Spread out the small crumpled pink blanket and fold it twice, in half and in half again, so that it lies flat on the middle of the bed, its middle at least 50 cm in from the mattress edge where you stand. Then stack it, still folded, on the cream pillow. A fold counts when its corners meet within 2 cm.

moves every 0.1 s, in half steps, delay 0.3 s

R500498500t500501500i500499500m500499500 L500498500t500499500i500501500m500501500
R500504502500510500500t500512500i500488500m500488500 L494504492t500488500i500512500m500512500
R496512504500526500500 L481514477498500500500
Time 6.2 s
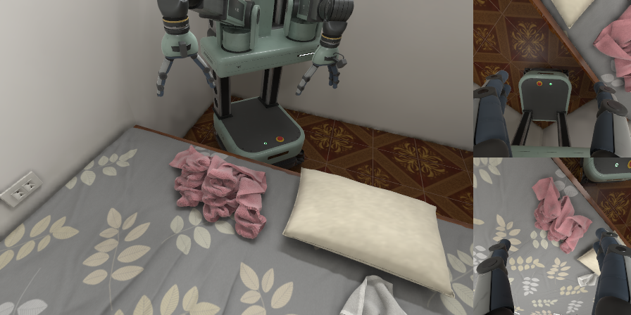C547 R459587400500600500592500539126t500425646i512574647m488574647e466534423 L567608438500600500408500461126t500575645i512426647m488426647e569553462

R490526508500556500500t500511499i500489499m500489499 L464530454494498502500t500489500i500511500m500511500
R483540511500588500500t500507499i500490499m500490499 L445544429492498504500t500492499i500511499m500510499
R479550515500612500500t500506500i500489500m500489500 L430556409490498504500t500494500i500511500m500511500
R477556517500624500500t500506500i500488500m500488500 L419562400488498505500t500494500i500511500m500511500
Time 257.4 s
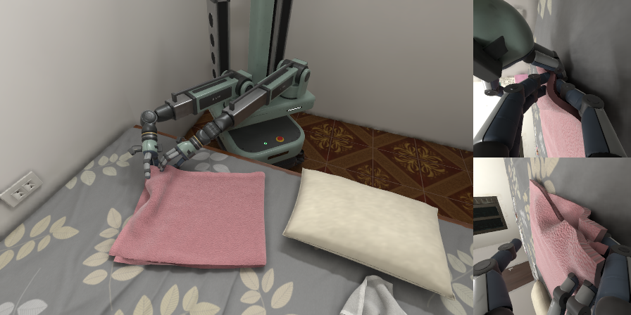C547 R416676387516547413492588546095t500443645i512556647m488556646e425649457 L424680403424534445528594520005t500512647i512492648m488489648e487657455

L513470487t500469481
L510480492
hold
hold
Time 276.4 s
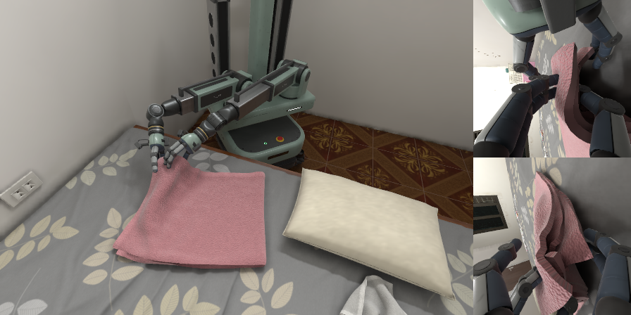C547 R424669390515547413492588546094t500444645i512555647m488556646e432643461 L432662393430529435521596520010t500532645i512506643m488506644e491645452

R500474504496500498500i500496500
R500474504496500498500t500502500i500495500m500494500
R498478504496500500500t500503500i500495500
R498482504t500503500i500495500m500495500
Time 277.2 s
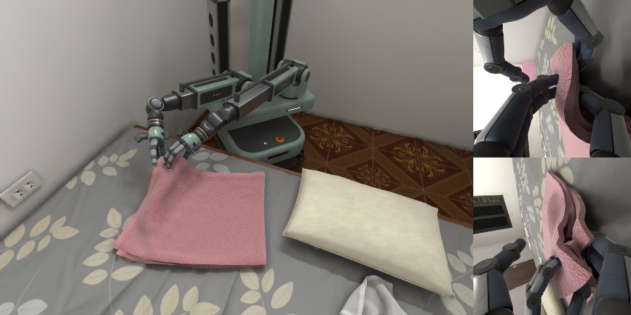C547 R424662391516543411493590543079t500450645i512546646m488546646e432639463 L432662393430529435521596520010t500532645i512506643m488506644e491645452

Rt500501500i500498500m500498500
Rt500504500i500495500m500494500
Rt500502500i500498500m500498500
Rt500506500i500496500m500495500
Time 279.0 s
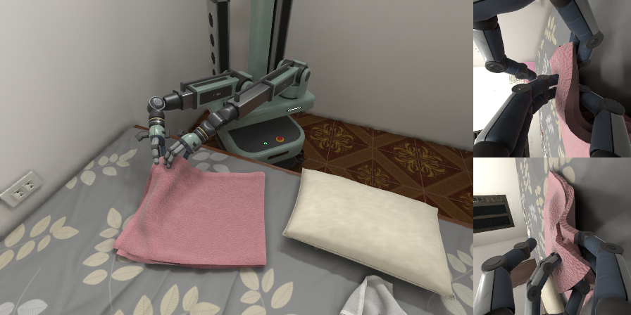C547 R425662393516541410493591540049t500469646i512531647m488540647e433641465 L432662393430529435521596520009t500532644i512506643m488506644e491645452

R500504504t500505500i500494500
R500504504t500505500i500494500
R500504504t500505500i500494500
R500504504498500500500t500505500i500494500
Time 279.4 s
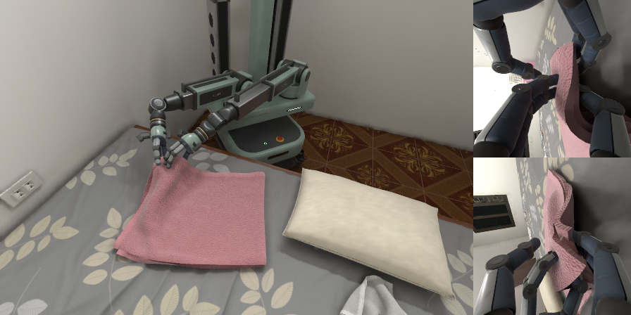C547 R425663393516540410494592539041t500475646i512526647m488540647e434642466 L432662393430529435521596520010t500532644i512506643m488506644e491645452

R500506504t500505500i500494500
R500506504t500505500i500494499
R502504504t500505500i500493499
R502504504498500500500t500505500i500494499
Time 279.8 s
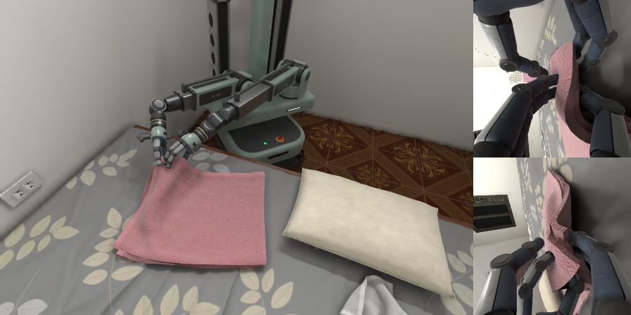C547 R425664394516539409494592539034t500480646i512521647m488540647e434643466 L432662393430529435521596520010t500532644i512506643m488506644e491645452

Rt500505500i500494500
R500502502t500505500i500495500
Rt500506500i500494500
Rt500506499i500493499
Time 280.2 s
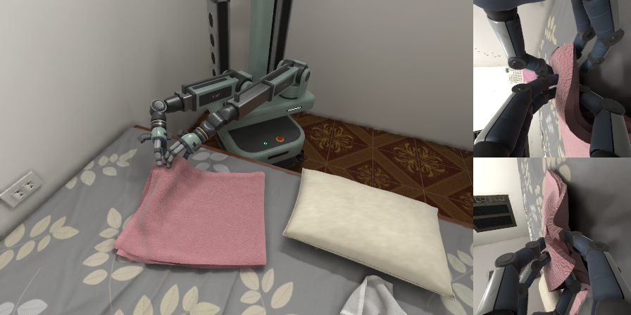C547 R425665394516539409494592538025t500485646i512515647m488540647e434644467 L432662393430529435521596520009t500532644i512506643m488506644e491645452

R502496500498500500500t500507499i500493499
Rt500503499i500492499
Ri500492499
Rt500505498i500495498m500498500
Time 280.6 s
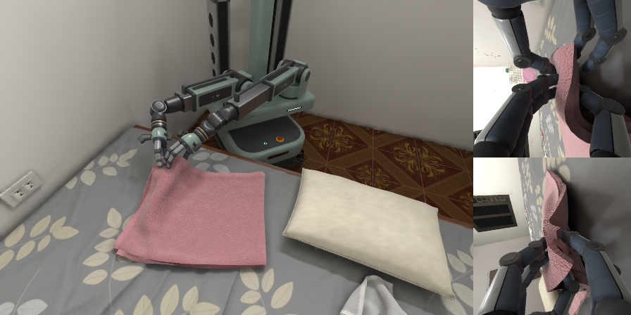C547 R425666395516538409494593537020t500489647i512511648m488540647e434645467 L432662393430529435521596520010t500532644i512506643m488506644e491645452

Rt500510496i500493496m500495499
Rt500514494i500490495m500492499
Rm500492499
Rt500512495
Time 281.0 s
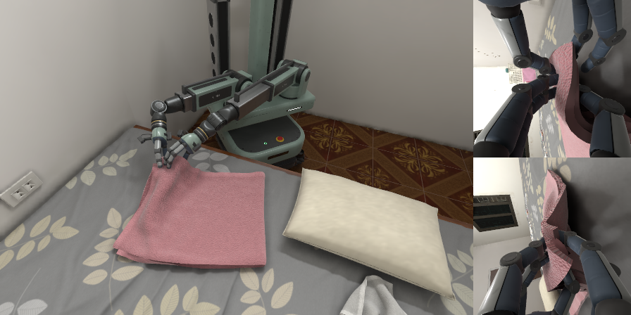C547 R425666394516537409494593537018t500489647i512510648m488539647e434645467 L432662393430529435521596520010t500532644i512506643m488506644e491645452

Ri500488496
Rt500512495m500498500
hold
Ri500487495m500498500 Lt500476493i500511493m500512493
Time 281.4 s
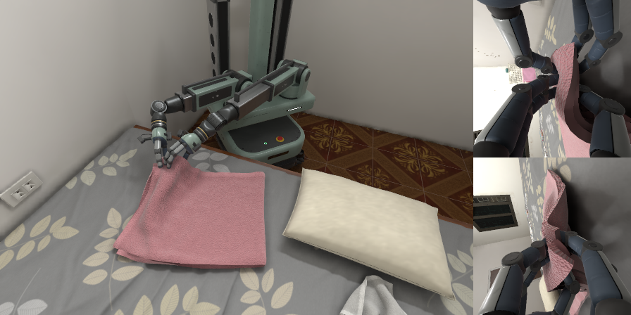C547 R425666394516537409494593537010t500493646i512510648m488531646e434645467 L432662393430529435521596520010t500532644i512506643m488506644e491645452

Rt500512495 L502498502t500490498i500489502m500489502
Lt500511501i500463505m500463505
L504500502t500521501i500448504m500448503
Rt500512495i500486495m500499500 Lt500525500i500451501m500452500
L502500502t500521499i500469498m500470498
L502498502t500513499i500484498m500485498
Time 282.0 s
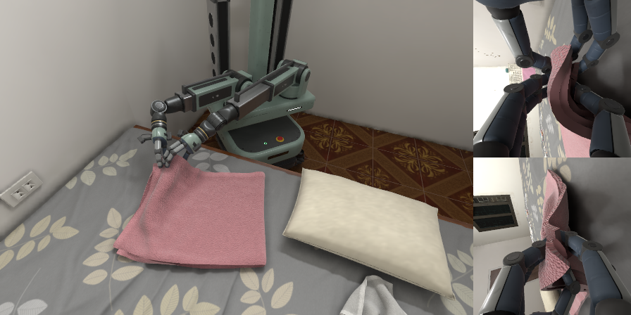C547 R425666394516537409494593537009t500494646i512510648m488530646e434645467 L433662393430529435521596520045t500540646i512479648m488478649e491645453

Rt500512495m500498500 L502498502i500494499
L506498504
R500496502i500484495 L510498510t500495501
Rt500512494i500484494 L515496515t500493501
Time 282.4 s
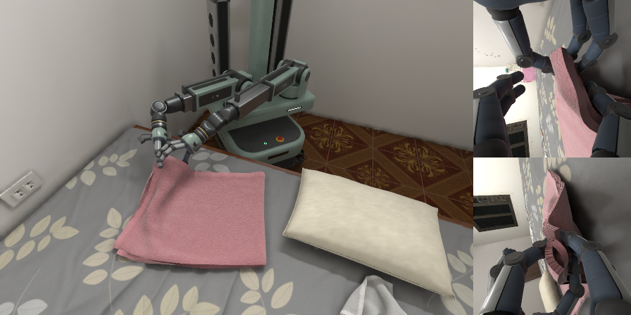C547 R425666394516537409494593537008t500495646i512511649m488529646e434645467 L433662394430529435521596520097t500561645i512447647m488448647e491646453

R496494500 L517496517t500493501
R494492498t500513494i500484494m500498500 L519496519t500496500
R490492498 L519496523
R490492498 L521496525502498498500
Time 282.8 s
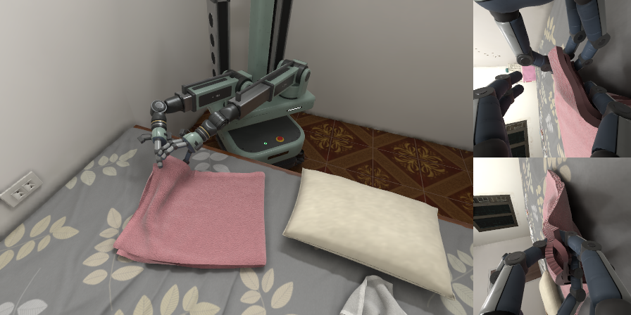C547 R425665395516537409494593537008t500495646i512510649m488529646e433645467 L435662396430529435521596520092t500556646i512447647m488447647e493645455

R490492498 L519496527
R490490498 L519498529502498498500
R490490500m500498499 L519498529502498498500
R490492500 L517500527504498496500
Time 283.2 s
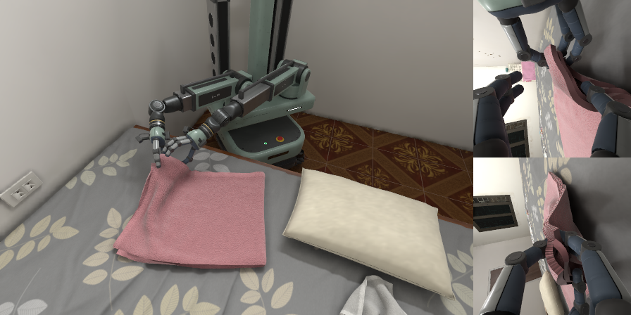C547 R423665394516537409494593537007t500495646i512511649m488529646e432644467 L438662399430530435522595520090t500554646i512447647m488447647e496645458

R490492498i500483493 L509508522504498496500
R490492498 L503516516506496496500
R492494498 L499522514506496496500
R494496500 L497522514506496494500
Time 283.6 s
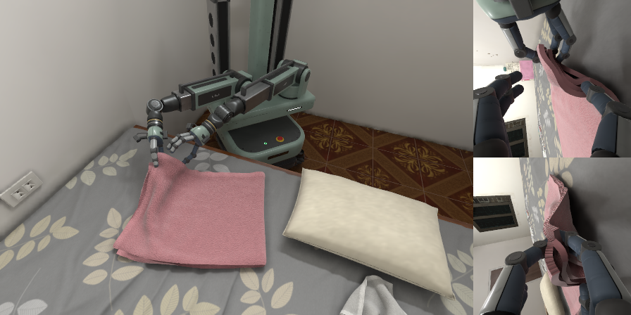C547 R421664394516537409494593537007t500495646i512511649m488528646e430643466 L441662404432532434524595522090t500554646i512447647m488447647e498644464

R494496500 L497522514506496494500
R494496500 L496522510506496494500
R494496498 L496524500506496496500
R494496498 L494526492506496496500
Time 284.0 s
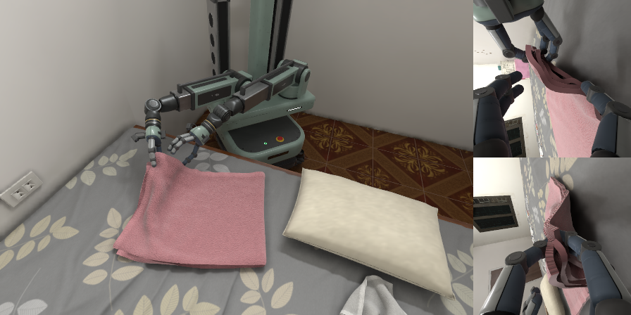C547 R420663394516537409494593537007t500495646i512511649m488528646e429643466 L440666407434536434526593526090t500554646i512447647m488447647e497645465

R494496498 L491526488506496496500
R494496500 L489526488506496494500
R494496500 L489524486506496494500
R496496500 L491522488
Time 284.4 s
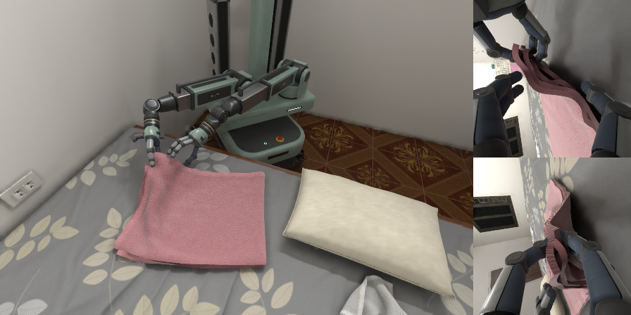C547 R418663394516537409494593537007t500495646i512511649m488528645e428643466 L439671407437540434528591529090t500554646i512447647m488447647e495647466

hold
R500496500
R500496500
hold
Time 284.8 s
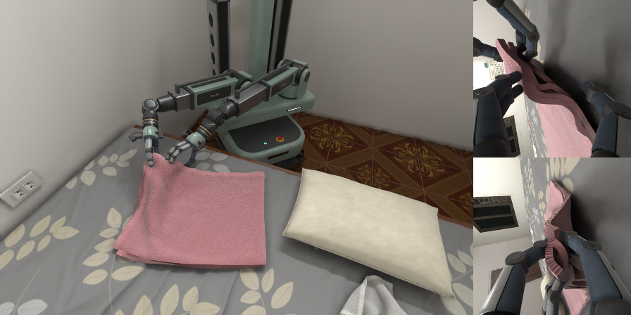C547 R417663394516537409494593537007t500495646i512511649m488528645e427643466 L437675404440544434530590533090t500554646i512447647m488447647e491649464

hold
L497496488502500498500t500503500i500497500m500497500
L493496478t500505500i500495500m500495500
L491494472502500498500
L491494470t500504500i500496500m500496500
L490494468502500500500i500497500
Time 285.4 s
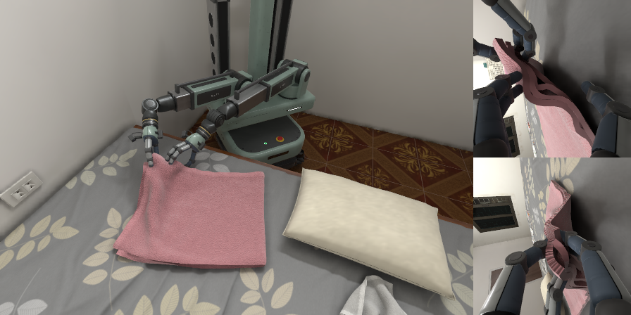C547 R417663393516537409494593537007t500495646i512511649m488528645e426643465 L437676404440545434530589533091t500555646i512446647m488447647e491649463

L490494464t500503500i500495500m500497500
L490492462
L490492462498500502500t500503500i500494499m500497500
L488492463
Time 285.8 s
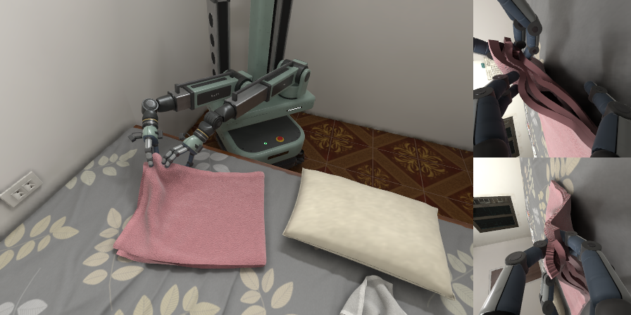C547 R417663393516537409494593537007t500495646i512511649m488528645e426643465 L435675399440546434531589534101t500560646i512442647m488442647e488648458

L488494465
L493488474494498504500
L497482486490498508500i500501500
L502478494488500511500i500502501
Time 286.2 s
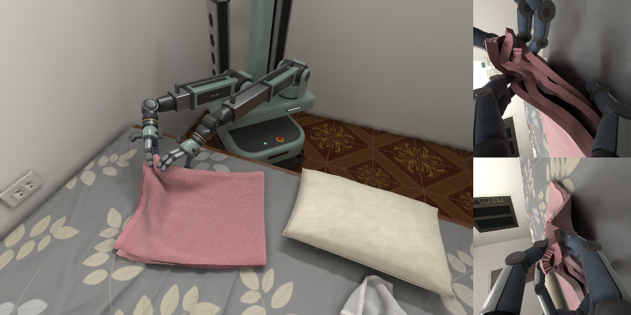C547 R417663393516537409494593537007t500496646i512511649m488528645e426643465 L433674392440545434531589533109t500563646i512436646m488439647e486647450

L502478496487500513500
L504478500487500513500
R500498500 L504476504487500513500i500501500
R498506500 L504474506487500513500
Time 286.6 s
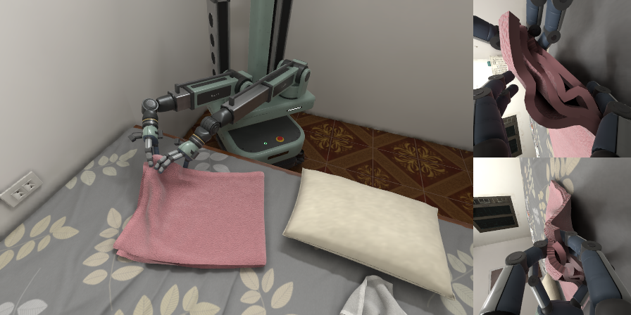C547 R417663393516537409494593537006t500496646i512511649m488528645e426643466 L432671389438539432526592529109t500563646i512437646m488438647e486649450

R494516500 L504476508488500511500i500499500
R492522500 L502484506490500508500t500495501i500502501m500503501
R490524500 L500492506t500498500i500502500m500502500
R490526500 L498498504496500504500t500494501i500505501m500504501
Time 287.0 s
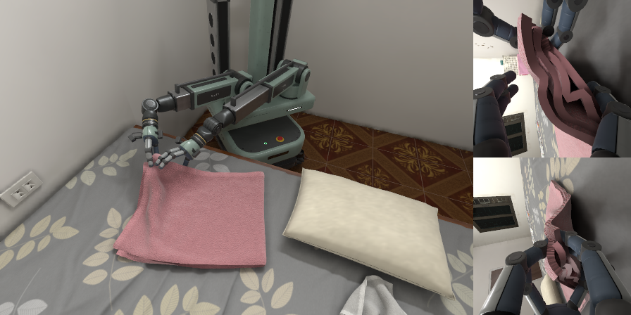C547 R417663393516537409494593537006t500496646i512511649m488528645e426644465 L433667389436529429519596521108t500564646i512438647m488438647e488650452

R490526500 Lt500499499i500502499m500501499
R490524500 L498500502498500502500t500494501i500503501m500504501
R490526500 L498500504498500502500t500500499i500501499m500501499
R490526500 L498500504496500502500t500495501i500504501m500504501
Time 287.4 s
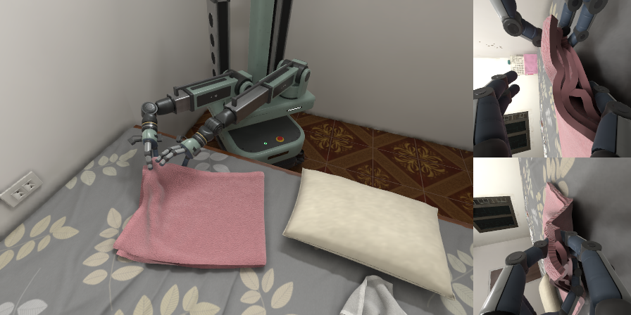C547 R415668393516537409494593537006t500496646i512511649m488528645e425646465 L433666390435525428516597518103t500561646i512440647m488441647e489651453

R492524500m500499500 L498500504t500501499i500500499m500499499
R494520500t500502497i500492496m500500501
R496514500t500485500i500508498m500502501 Lt500503499
R498504500t500475499i500519497m500504501
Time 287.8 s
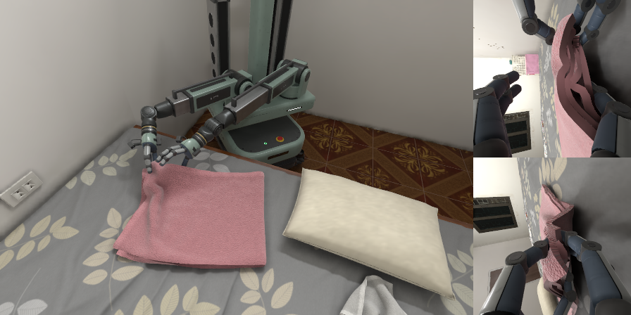C547 R413673394516537409494593537006t500496646i512511649m488527645e423651465 L432667391435522428515597517097t500557646i512443647m488444647e488653454

R500496498502500500500t500474500i500521498
R502492498t500482499
R502490496t500492500i500507500
R502490496502500502500t500498500
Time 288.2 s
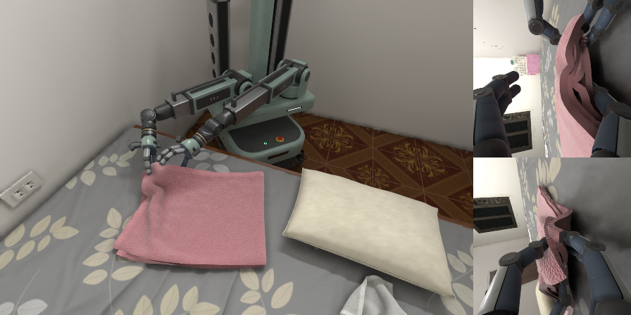C547 R412675394516537409494593537020t500485646i512516647m488529646e422653465 L432667391435522428515598516101t500560645i512442647m488442647e488653454

R502490496 Lt500499500
R502490496 Lt500499501
R502490496502500500500 Lt500499501
R502490496 Lt500499501
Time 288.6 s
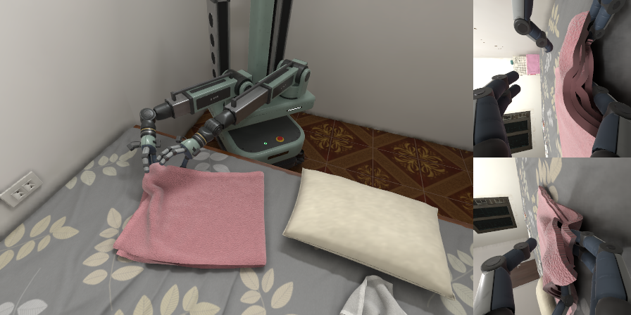C547 R412674393516538409494592538046t500467645i512531647m488531646e422651465 L432667391435522428515598516101t500560645i512442646m488442647e488653454

R502490498502500500500
R502490498 Lt500499500
R502492498502500502500 Lt500499500
R502494498
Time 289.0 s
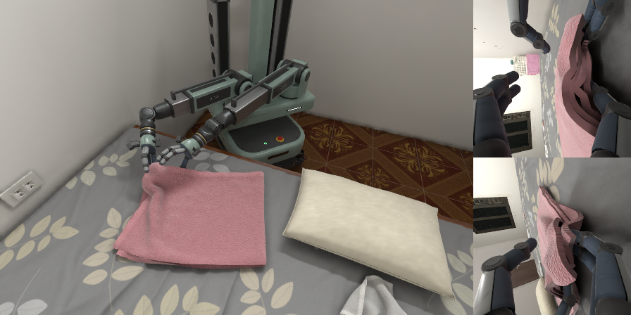C547 R413673392516539409494592539046t500468645i512531647m488531646e422650464 L432667391435522428515598516101t500560646i512442646m488442647e488653454

hold
hold
R500498500502500500500t500494500i500506500m500506500
R500502500504500500500t500482500i500518500m500518500
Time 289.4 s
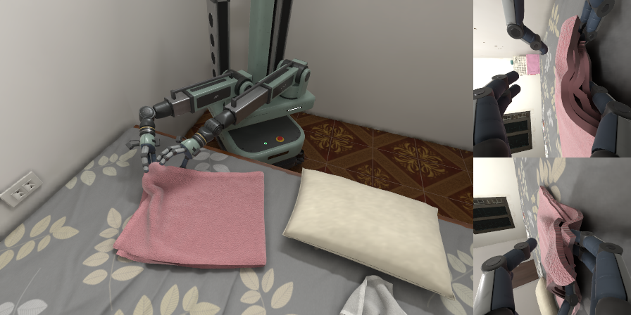C547 R413672392516540410493592540046t500468645i512531647m488531646e422648463 L432667391435522428515598516100t500559646i512442646m488442647e488653454

R500502500506500500500t500482500i500518500m500518500
R502504500506500502500
R502504500506500502500 Lt500500499
R502504502506500502500
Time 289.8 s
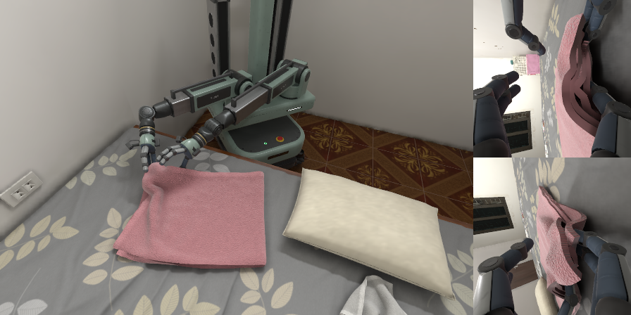C547 R413673392516542411493591541072t500455646i512544647m488544647e422648463 L432667391435522428515598516100t500559646i512442646m488442647e488653454

R502506506
R502506510504500502500i500501500
R503508512504500502500
R503508514
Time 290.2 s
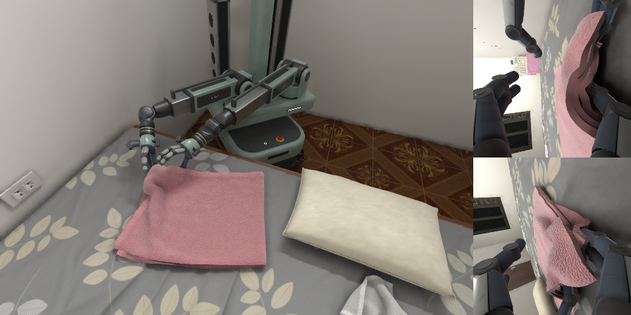C547 R413674392515545412492589544083t500449645i512549647m488549646e422647462 L432667391435522428515598516100t500559645i512442646m488442647e488653454

R501508514504500500500 Lt500500501
R501506514504500500500
R503504520
R507500526 Lt500499500
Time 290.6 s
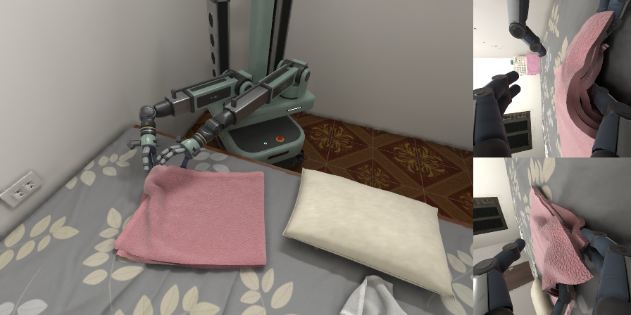C547 R413676395515547413492588546083t500449645i512550647m488549646e423648464 L432667391435522428515598516101t500560645i512442646m488442647e488653454

R508498532
R510496532
R513496525 Lt500499500
R519498517
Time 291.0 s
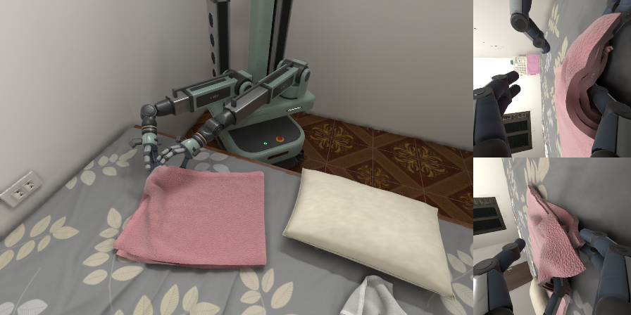C547 R414676399515548414492588547083t500449645i512550647m488549646e424648467 L432667391435522428515598516101t500560646i512442646m488442647e488653454

R523498511 Lt500499500
R522498509
R516498505
hold
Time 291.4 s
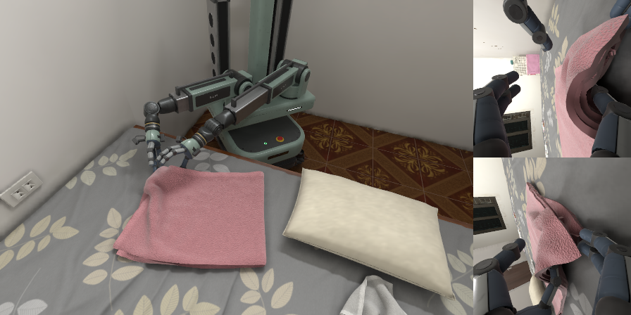C547 R416676402515548414492588547083t500449645i512550647m488549646e427648470 L432667391435522428515598516100t500559645i512442646m488442647e488653454

hold
hold
hold
hold
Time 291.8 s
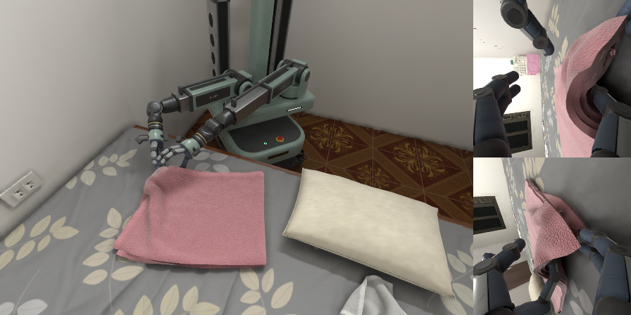C547 R418676403515548414492588547083t500449645i512550647m488549646e429648471 L432667391435522428515598516100t500559645i512442646m488442647e488653454

R496496504 L502500500t500495500i500505500m500505500
R488496509 L502502500
R485496513 L502506500i500505500m500505500
R483496515 L502506502500502500500t500497500i500506500m500505500
R483496515 L502506502i500506500m500505500
R483496513 L502504502t500500501i500506500m500505500
R483498513 L500504500t500503500i500505500m500505500
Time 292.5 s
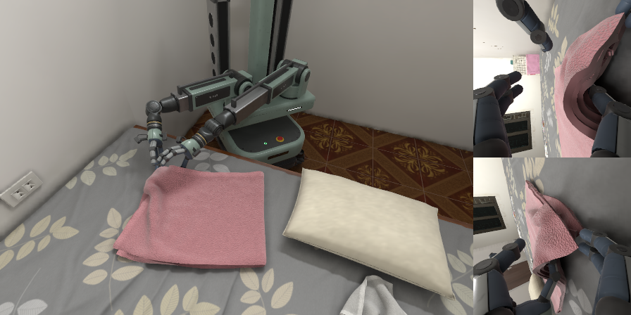C547 R416676404515548414492588547083t500449645i512550647m488549646e427648472 L432668391435522428515598516091t500555645i512447646m488447646e488654454

R483498513 L500504500502500500500i500506500m500505500
L502504500i500505500m500505500
L502504502i500505500m500505500
L502506502i500505500m500505500
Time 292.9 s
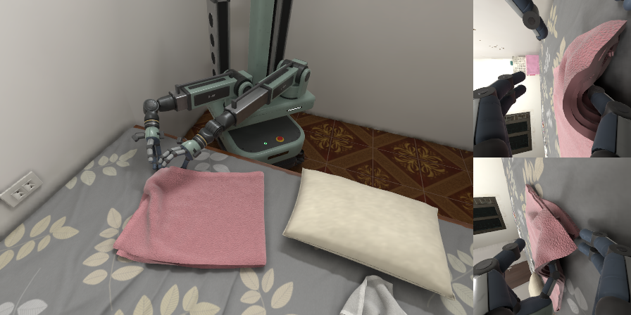C547 R413676406515548414492588547083t500449645i512550647m488549646e425648474 L432669391434522428515597516086t500555646i512453646m488452646e489655454

L502506500500502500500i500505500m500505500
L502506500i500505500m500505500
L502504500i500505500m500505500
L502504502i500505500m500505500
